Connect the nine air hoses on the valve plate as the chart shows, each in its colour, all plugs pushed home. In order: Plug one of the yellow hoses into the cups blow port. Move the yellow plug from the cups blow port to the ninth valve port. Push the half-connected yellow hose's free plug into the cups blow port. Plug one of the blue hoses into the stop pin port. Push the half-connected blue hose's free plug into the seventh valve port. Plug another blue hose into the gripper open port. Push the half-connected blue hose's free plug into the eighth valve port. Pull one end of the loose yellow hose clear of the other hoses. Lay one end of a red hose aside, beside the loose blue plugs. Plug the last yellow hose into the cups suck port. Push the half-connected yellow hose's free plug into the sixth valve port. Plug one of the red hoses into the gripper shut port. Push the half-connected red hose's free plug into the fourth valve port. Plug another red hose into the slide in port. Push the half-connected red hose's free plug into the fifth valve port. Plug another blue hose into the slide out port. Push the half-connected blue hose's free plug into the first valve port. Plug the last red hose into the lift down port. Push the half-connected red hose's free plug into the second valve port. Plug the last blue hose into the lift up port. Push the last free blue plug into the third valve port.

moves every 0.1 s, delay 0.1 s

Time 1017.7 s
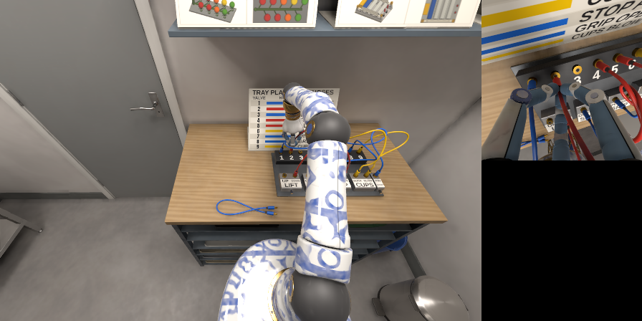C550 R562656409521597490573477436005t500486647i508501646m492503646e550575336 E500550

hold
hold
hold
R500502500
R500503501e504504501
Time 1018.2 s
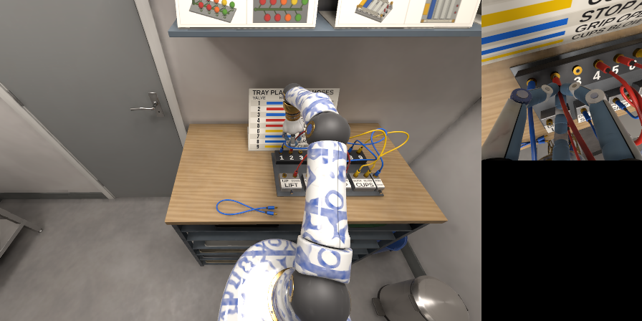C550 R562657409521597489573477436005t500486647i508501646m492503646e550575336 E500550

R500504501
R501506501
R500508500
R500509500
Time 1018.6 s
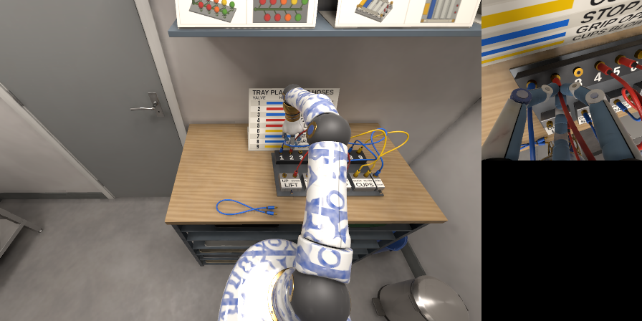C550 R562658410521597490573477436004t500486646i509501646m492503646e551576337 E500550

R501510500
R500510500t500502501i498504501m501501501
R500508500t500503501i496506501m502502501
Rt500504501i495506501m503502501
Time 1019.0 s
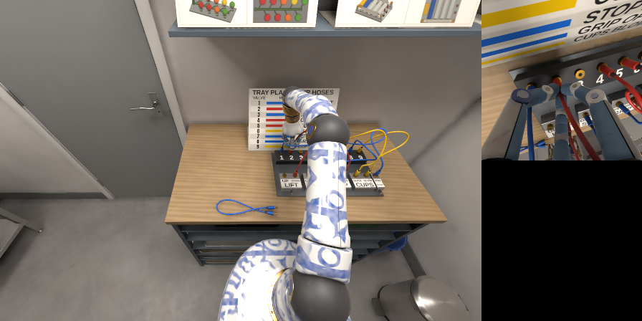C550 R562660410521597490573477436005t500489646i509505647m492505647e551577337 E500550

Rt500503501i494505500
Rt500501501i493500498m505497498
Rt500499500i502497498m498498498
R501504499t500492500i509500498m493500498
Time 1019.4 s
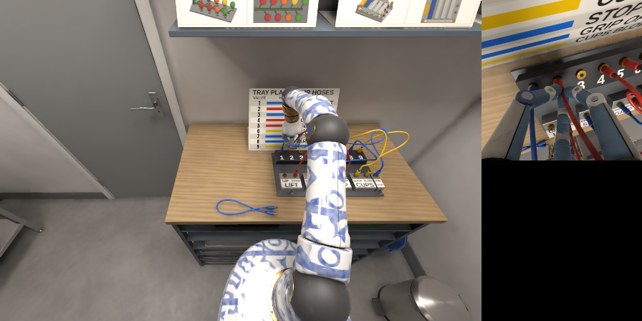C550 R562660410521597490574478436005t500491647i506509648m492507648e551577337 E500550

R500502499t500486499i515503497m487503497
R499500500t500484500i515503498m487505498
Ri507502500m494504500
Rt500499500i501500501m499502501
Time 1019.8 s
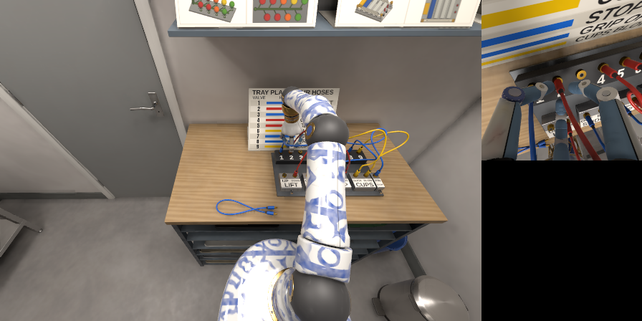C550 R561660410521597489573477436031t500475646i520511645m480510645e551578337 E500550

R500499500t500503500
hold
Rt500502500
R500498500
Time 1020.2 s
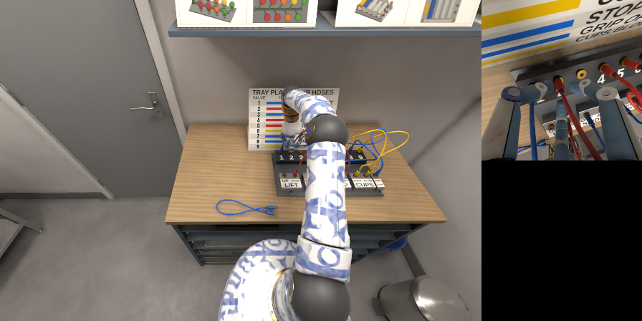C550 R561660410521597489573477436027t500478646i518510646m481511646e551577337 E500550

R500487499
R500474499
R500467499
R500467499501500500500
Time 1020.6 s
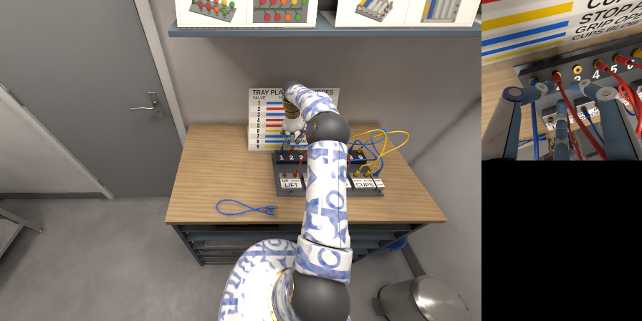C550 R561651410521597490573477436026t500479646i518510646m482511646e550574336 E500550

R499474499
R499481499
R500490500
hold
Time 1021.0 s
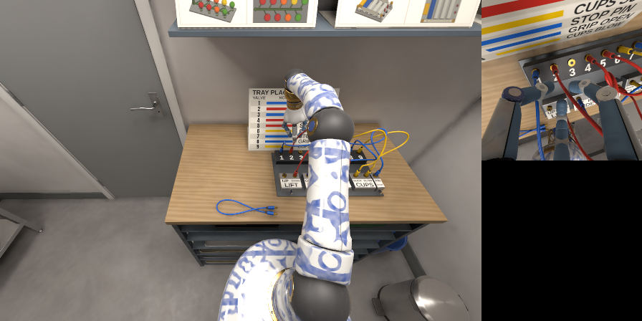C550 R561643410521597491573478436026t500479646i518510646m482511646e549571334 E500550

hold
hold
R492478502502496508500t500498500i502501500m499501500
R482459503503490515500
R466463499503481515500
